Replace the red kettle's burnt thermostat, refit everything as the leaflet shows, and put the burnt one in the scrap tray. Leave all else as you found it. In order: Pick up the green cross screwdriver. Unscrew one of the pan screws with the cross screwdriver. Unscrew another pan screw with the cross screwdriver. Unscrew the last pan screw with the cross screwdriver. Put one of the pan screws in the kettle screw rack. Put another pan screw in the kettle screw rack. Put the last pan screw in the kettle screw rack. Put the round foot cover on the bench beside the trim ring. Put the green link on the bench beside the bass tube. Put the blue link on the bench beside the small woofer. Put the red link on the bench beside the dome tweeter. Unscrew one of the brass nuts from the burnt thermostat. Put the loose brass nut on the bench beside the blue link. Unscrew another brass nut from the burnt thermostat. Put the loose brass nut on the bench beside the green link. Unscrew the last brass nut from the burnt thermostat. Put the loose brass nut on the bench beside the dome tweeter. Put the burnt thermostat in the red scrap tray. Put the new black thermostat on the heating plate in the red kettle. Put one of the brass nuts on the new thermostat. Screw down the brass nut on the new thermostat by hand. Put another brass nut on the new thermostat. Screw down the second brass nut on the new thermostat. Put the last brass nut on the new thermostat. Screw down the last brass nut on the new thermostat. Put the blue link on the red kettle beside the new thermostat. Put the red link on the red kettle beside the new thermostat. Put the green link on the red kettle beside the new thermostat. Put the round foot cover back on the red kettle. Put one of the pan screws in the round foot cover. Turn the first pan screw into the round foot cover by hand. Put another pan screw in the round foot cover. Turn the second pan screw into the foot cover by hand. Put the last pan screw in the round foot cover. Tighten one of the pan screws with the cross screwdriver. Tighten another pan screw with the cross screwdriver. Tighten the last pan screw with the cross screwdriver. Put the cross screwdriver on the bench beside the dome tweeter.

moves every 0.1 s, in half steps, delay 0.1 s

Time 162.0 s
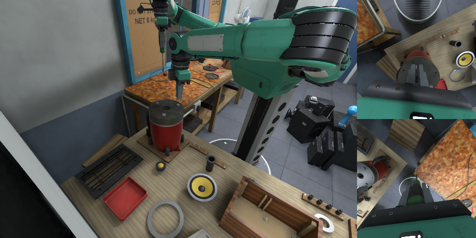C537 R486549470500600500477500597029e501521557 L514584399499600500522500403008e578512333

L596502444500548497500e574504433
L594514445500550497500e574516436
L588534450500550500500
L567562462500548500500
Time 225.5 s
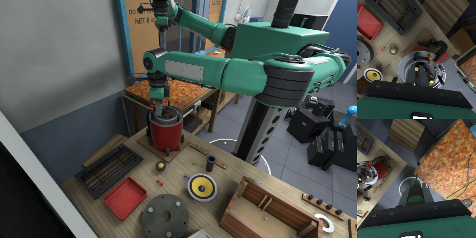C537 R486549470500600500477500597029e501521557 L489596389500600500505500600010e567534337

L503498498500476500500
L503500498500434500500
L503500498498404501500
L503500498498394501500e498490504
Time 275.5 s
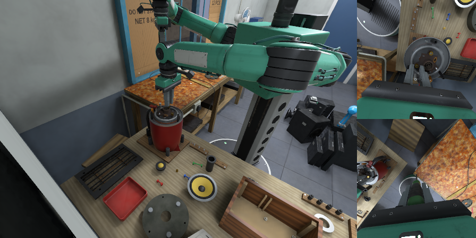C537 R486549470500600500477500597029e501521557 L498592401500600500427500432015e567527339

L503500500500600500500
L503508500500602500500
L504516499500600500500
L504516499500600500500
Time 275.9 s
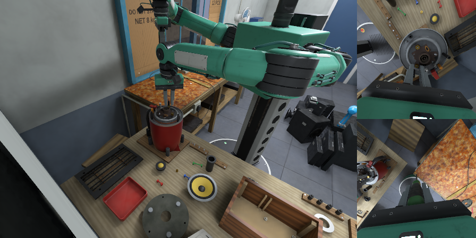C537 R486549470500600500477500597029e501521557 L498593401500600500400500501015e567531338

L503514500500600500500e497518500
L503508500500600500500e497508502
L503502500500590500500
L502498499500554500500
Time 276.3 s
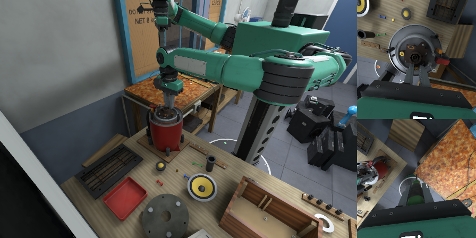C537 R486550470500600500477500597029e501521557 L498596401500600500428500569015e566533338

L503498498500518500485
hold
hold
hold
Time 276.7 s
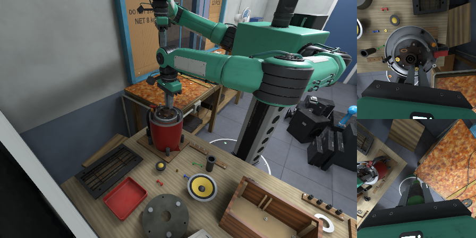C537 R486549470500600500477500597029e501521557 L498596401500600500439500580010e566533338

L503498500500490500500
L503498500500454500500
L503500500500418500500
L502500499500402500500
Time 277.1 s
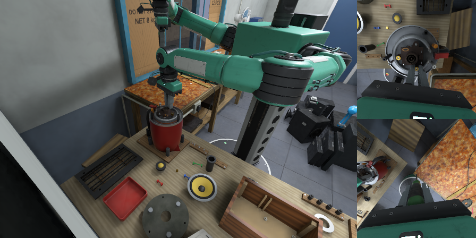C537 R486549470500600500477500597029e501521557 L498596401500600500422500563009e566533338

L502500499500400500500
L502500499498400501500
L502500499498400501500
L503500500501400502500e500488503
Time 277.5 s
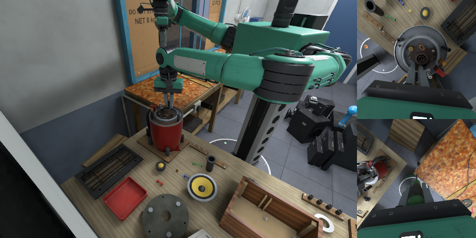C537 R486549470500600500477500597029e501521557 L498596401500600500400500492009e566531339

L503500500501400502500
L504500499500400500500
L504500499500400500500
L504500499500400500500
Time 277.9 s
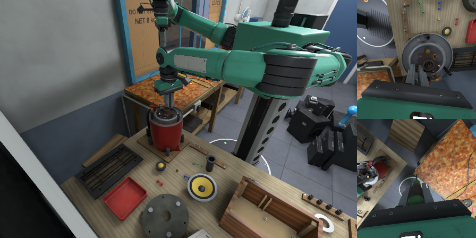C537 R486550470500600500477500597029e501521557 L498596401500600500434500425009e567528339

L504500499500400500500
L504500499500400500500e496482511
L506500501500402500500
L506500501500400500500
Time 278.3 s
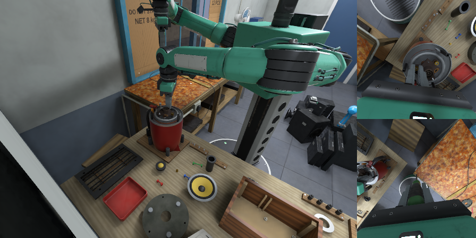C537 R486550470500600500477500597029e501521557 L498596401500600500503500400009e567524340

L506500501500400500500
L503500500500400500500
L503500500500400500500
L503500500502400499500
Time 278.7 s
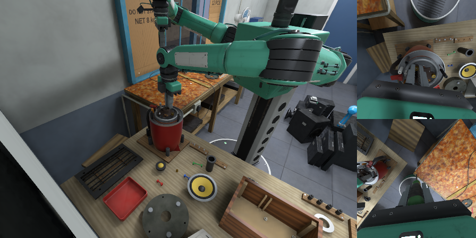C537 R486549470500600500477500597029e501521557 L498596401499600500572500430009e567521341

L503500500502402499500
L503500500500402500500
L503500500500408500500e497480512
L503500500500446500500
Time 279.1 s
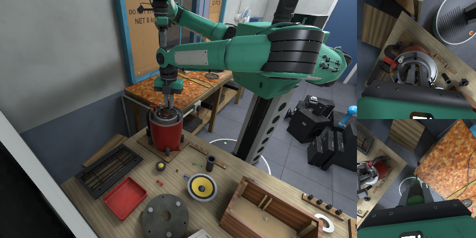C537 R486549470500600500477500597029e501521557 L498596401500600500600500498009e567517343

hold
hold
L502498499500500500500
hold
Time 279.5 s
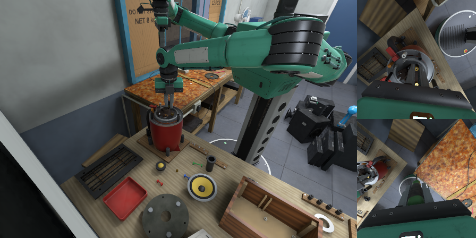C537 R486549470500600500477500597029e501521557 L498596401500600500599500513009e567516343

hold
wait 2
L503498500500500500515
L503498500500500500503
L502494499
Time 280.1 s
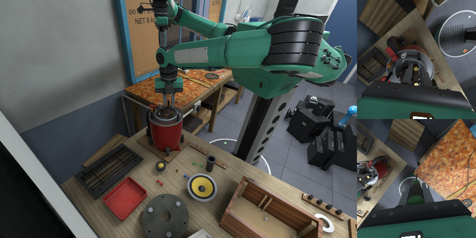C537 R486549470500600500477500597029e501521557 L498596401501600500599500513016e567516343

L502484499
L504478499501520502500
L504480499501560502500
L504488499500588500503
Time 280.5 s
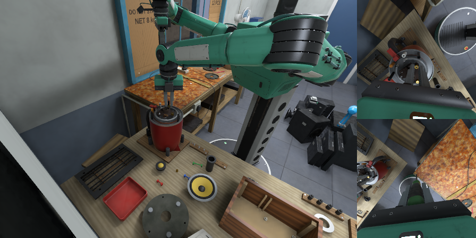C537 R486549470500600500477500597029e501521557 L498592401500600500600500493012e568516342

L503494500500598500500
L503498500500600500500
L503498500500600500500
L504498499500600500500
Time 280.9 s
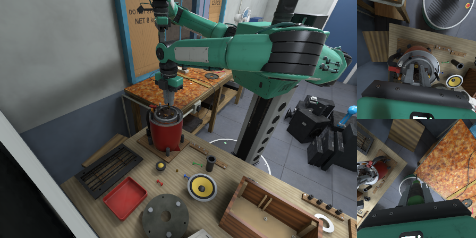C537 R486549470500600500477500597029e501521557 L498592402500600500568500426015e567521341

L503498498500600500500
L502498499501600502500e498516497
L503498498501598502500
L504498499500600500500
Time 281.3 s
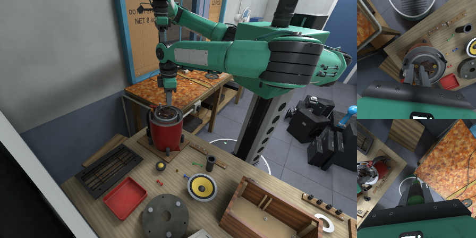C537 R486549470500600500477500597029e501521557 L498592401500600500498500400015e567524339

L504500499500600500500
L503500500500600500500
L503498500500600500500
L504500502500600500500e499512498
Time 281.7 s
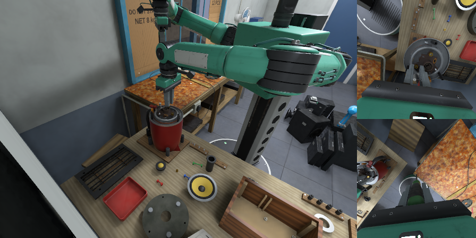C537 R486549470500600500477500597029e501521557 L498592401500600500429500429015e567528339

L504500499500600500500
L502502499500600500500
L503508500501600502500
L503516500501600502500
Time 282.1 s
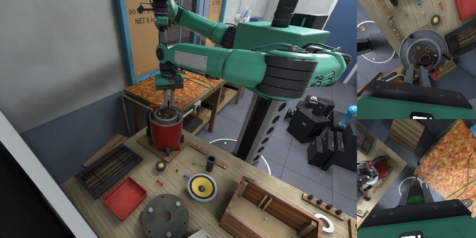C537 R486549470500600500477500597029e501521557 L498593402500600500400500497015e567531338

L503518500500600500500
L503512500500600500500e495512504
L504504499500600500500
L504500499500580500500
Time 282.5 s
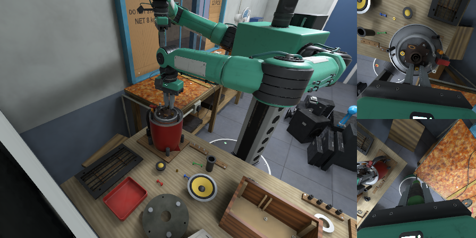C537 R486550470500600500477500597029e501521557 L498596402500600500426500567015e566534338

L503500500500540500500
L502498499500512500485
hold
hold
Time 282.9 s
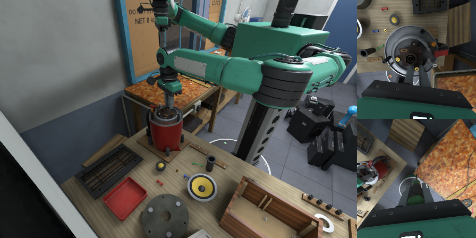C537 R486549470500600500477500597029e501521557 L498596402500600500440500580010e566534338

hold
L502498499500480500500
L502498499500440500500
L502498499500410500500
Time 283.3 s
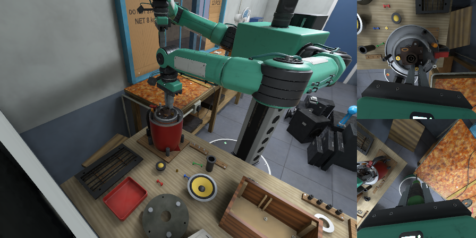C537 R486549470500600500477500597029e501521557 L498596402500600500424500565009e566534338

L500498497498402501500
L500498497498400501500
L503498498500400500500e498488504
L503498498500400500500
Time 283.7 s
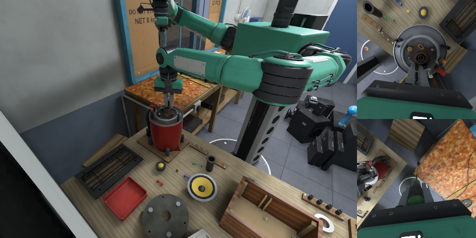C537 R486549470500600500477500597029e501521557 L498596402500600500400500496009e566532338

L503498498500400500500
L503498498498400501500
L503496498498400501500
L504496499500400500500
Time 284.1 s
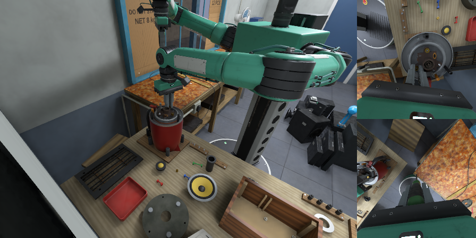C537 R486550470500600500477500597029e501521557 L498596401500600500431500428009e566530339

L504496499500400500500e499486506
L503496500500402500500
L503496500500400500500
L504496499498400501500
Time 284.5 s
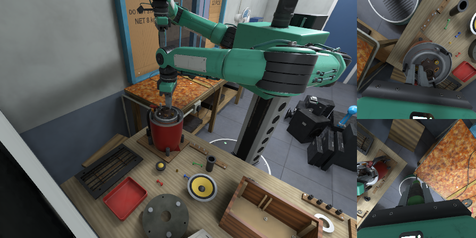C537 R486549470500600500477500597029e501521557 L498596401500600500500500400009e567527339

L504496499498400501500
L504496499500400500500
L503496500500398500500e499486506
L503496500500400500500
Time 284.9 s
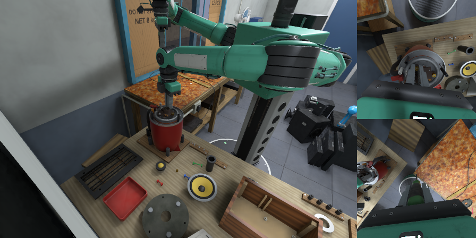C537 R486549470500600500477500597029e501521557 L498596401500600500569500428009e567524340

L503496500500400500500
L503496500500400500500e499482508
L503496500500400500500
L503496498500420500500
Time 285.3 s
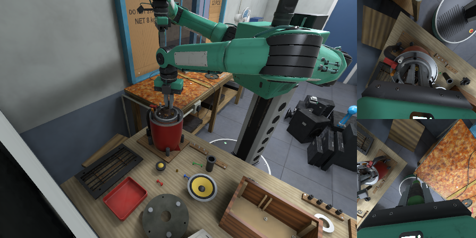C537 R486549470500600500477500597029e501521557 L498596401500600500600500495009e567520342

L503496498500460500500
hold
hold
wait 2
L503496500500500500515
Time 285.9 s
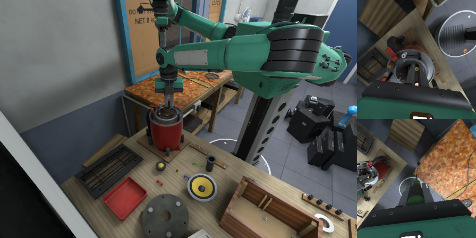C537 R486549470500600500477500597029e501521557 L498596401501600500599499513009e567519342

L503496500500500500503
L503492498
L503484498
L503476500500518503500
L503480500498558501500
L503488500500588500503
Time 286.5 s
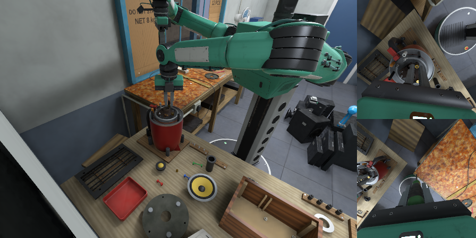C537 R486549470500600500477500597029e501521557 L498592401500600499600500493012e567518341

L503494500502600499500
L503496498500600500500
L503498498500600500500
L503498500500600500500
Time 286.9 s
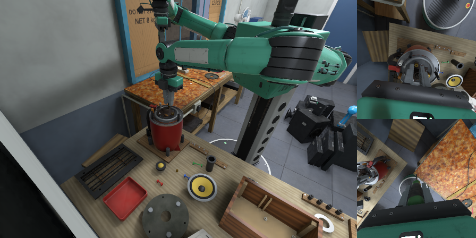C537 R486550470500600500477500597029e501521557 L498592401500600500568500426015e567522340

L503498500500600500500e497512500
L503498500500600500500
L503498500501600502500
L503498500501600502500
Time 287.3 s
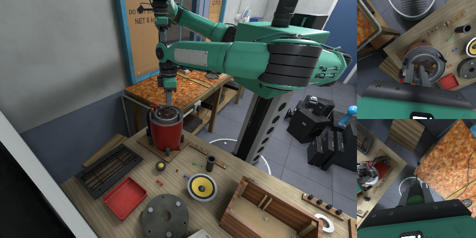C537 R486549470500600500477500597029e501521557 L498592401500600500498500400015e567525339

L502500499500600500500
L503500500500600500500
L503498500500600500500
L503496498500600500500
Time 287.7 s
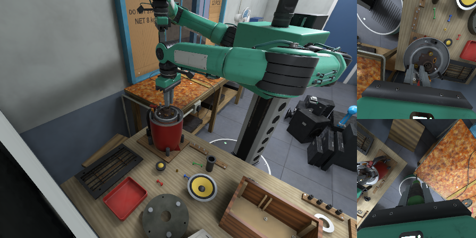C537 R486549470500600500477500597029e501521557 L498592401500600500430500429015e567529339

L503498498500600500500e497506502
L504504499500600500500
L503510500500600500500
L503516500500600500500
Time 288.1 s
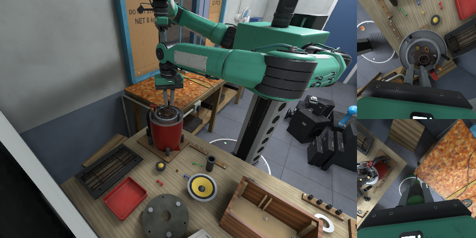C537 R486549470500600500477500597029e501521557 L498593401500600500400500497015e566531338

L503516500501600502500
L504512499500600500500
L504508499500600500500
L503502500500580500500
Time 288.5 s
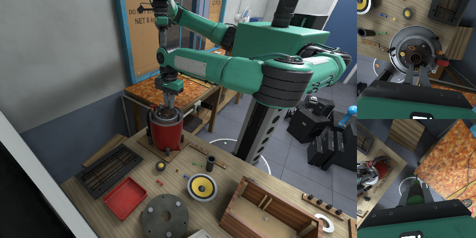C537 R486549470500600500477500597029e501521557 L498596401500600500426500567015e566535338

L504498499500540500500
L504498499500512500485
hold
hold
